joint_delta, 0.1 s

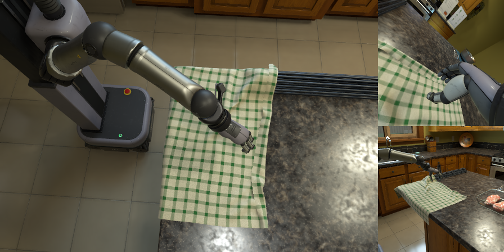R joints 138 3 -29 66 23 -31 -4, 649 -354 1015, 14 -2 -99, 88 -46 13, 45, tips 13 10 105, 18 68 106, 3 68 105, -10 69 102. Torso joints 661. Camera 519 -581 1767, -2 32 -95, 100 7 0

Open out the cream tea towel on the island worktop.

R468545452455506447503499t500500500i500500500m500500500
